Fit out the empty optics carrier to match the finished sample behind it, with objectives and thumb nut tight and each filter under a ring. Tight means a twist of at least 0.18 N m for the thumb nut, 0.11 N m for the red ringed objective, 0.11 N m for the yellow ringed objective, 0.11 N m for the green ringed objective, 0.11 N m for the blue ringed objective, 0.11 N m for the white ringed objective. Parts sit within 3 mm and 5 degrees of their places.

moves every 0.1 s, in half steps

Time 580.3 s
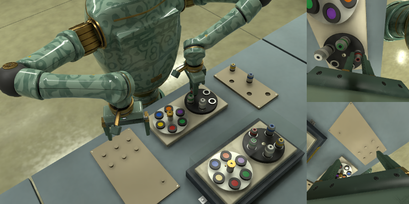C547 R466683385499600500401499487108e395625394 L523713458501600503472497596023e582626487

L500498500500516500500
L500498500500548500500
L500498500500570500500
L500498500500578500500
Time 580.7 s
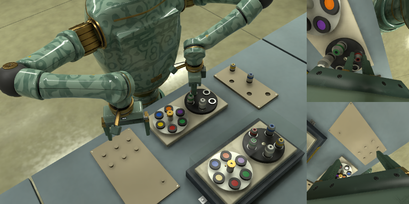C547 R466683385499600500401499487108e395625394 L522713459502600503510497599023e583628487

L500498500500578500500
L499498502500578500500
L499498502500578500500
L497498501500580500500
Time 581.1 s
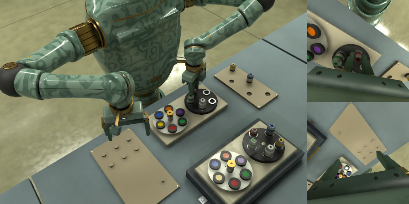C547 R466683385499600500401499487108e395625394 L522713461504600501564497577023e585632488

L497498501500580500500
L499498502500580500500
L499498502500578500500
L499498502500578500500
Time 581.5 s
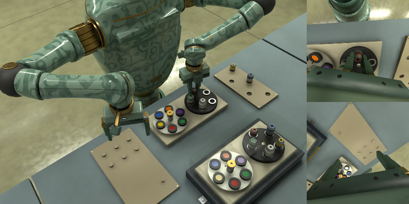C547 R466683385499600500401499487108e395625394 L523713462504600499596497527023e586636489

L499498502500578500500
L499498502500580500500
L499498502500580500500
L499498502500578500500
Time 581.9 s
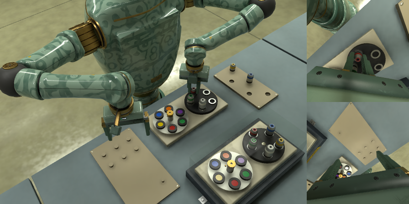C547 R466683385499600500401499487108e395625394 L525713462502600497595497468023e587640490

L499498502500578500500
L499498502500578500500
L499498502500580500500
L499498502500580500500
